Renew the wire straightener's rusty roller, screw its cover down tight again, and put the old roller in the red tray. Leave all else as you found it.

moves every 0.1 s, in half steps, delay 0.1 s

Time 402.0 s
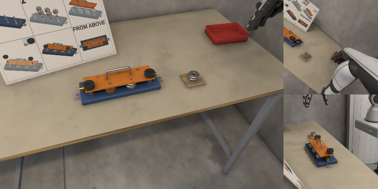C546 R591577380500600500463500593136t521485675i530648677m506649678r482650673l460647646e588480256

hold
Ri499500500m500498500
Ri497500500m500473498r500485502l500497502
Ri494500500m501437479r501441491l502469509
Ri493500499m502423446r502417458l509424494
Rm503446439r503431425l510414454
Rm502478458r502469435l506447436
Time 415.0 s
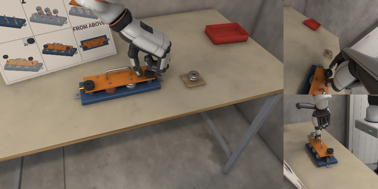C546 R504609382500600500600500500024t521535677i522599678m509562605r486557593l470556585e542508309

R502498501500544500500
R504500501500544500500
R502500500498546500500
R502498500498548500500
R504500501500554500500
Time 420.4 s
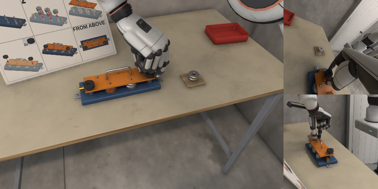C546 R504609382500600499591500459017t522539677i521591678m509564589r486561579l469559573e540518318

R501496498502470500500
R501496498502470500500
R502496500500472500500
R502496500500484500500
R501496498
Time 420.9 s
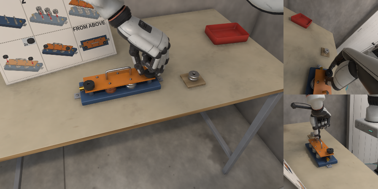C546 R504609382500600499599499485017t522539677i521591678m509564589r486561579l469559573e541513313

hold
hold
R501496498500496500500
R502496500500482500500
R502496500500466502500
R504496499500458502500
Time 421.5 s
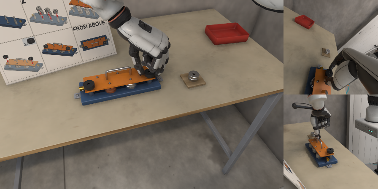C546 R504609382501600499600499492017t522540677i521591678m509564589r486561579l469559573e541512311

R504496499500458500500
R502496500502458500500t497510498i502489497
R502494500502458500500
R502494500500460500500
R502496500500460502500
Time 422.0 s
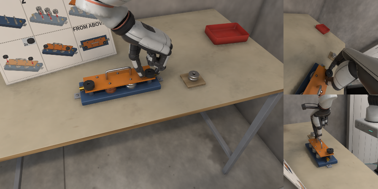C546 R504608382501600499595500530017t521539677i522591678m509564588r486561579l469559573e545503304

R501496498502460501500
R501494498502462501500
R502494500500462500500
R502494500500460500500
R502494500500462502500t500510497
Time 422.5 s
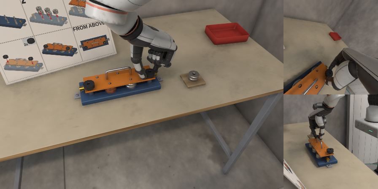C546 R504608382501600499578500562017t520539677i522591678m509564588r486561579l469559573e551496298

R504494499502462501500
R502494500502462501500
R502494500500464502500
R502494500500464502500
R502494500500464502500
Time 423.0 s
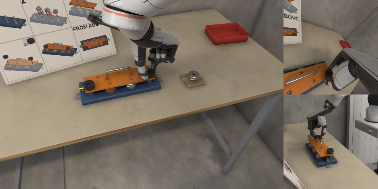C546 R504609382501600499551500586017t520539676i522591678m509564588r486561579l469559573e557491292

R502492500500464502500
R502494500500464502500
R502494500500466502500
R502494500500466502500
R502494500500464502500
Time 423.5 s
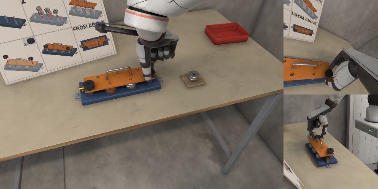C546 R504608382501600499519500598017t520539676i522591678m509564588r486561579l469559573e564487289

R502494500500468502500t501511498
R504494499500480502500
hold
hold
R502498500500500500500
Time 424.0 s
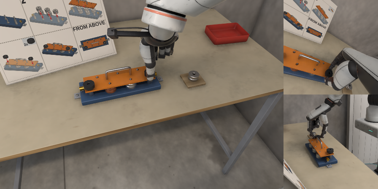C546 R504608382500600500496500600017t521539677i522590678m509564588r486561579l469559573e568486287

hold
R502496500
R504494499
hold
R502498500
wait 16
R502498500t501506499i501495499
Rt500501500i500499500
Rt500499500i500501500
Rt500499500i500502500
Rt500498500i500502500
Rt500498500i500503500
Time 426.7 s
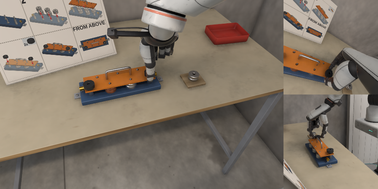C546 R504608382500600500497500600020t521537677i522592678m509564588r486561579l469559573e568486287

Rt500495500i500506500m500499506r500499502l500499502
Rt500497500m500497510r500496508l500499505
Rt500499500m500497511r500498506l502496506
Rm499500509r500498509l501498507
Ri499500500r500499507l500500504
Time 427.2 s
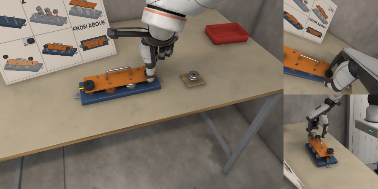C546 R504608382500600500497500600026t521533677i522599678m509561598r486558586l469557577e568486287

Rm500500503r500499506l500500505
Rm500500503l501500502
Rl501500502
Rm500501502r500500501l501500501
hold
R501498498500508500500
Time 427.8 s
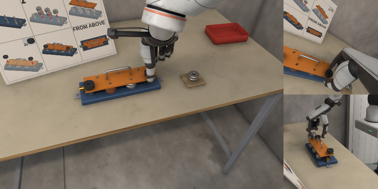C546 R504608382501600500497500600026t521533677i521599678m509561605r486557594l470556584e568486287

R501498498500522500500
R501498498500530500500
R502498500500536500500
R502500500500536500500
R501500498500534498500
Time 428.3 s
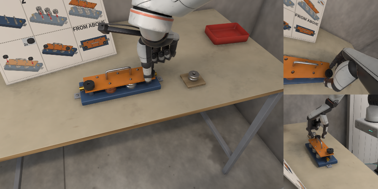C546 R504608382500600499521501598026t521533677i521599678m509561605r486557594l470556584e565487288

R501500498500536498500
R500498500500538498500
R502498500500536498500
R502498500500534500500
R502498500500536500500
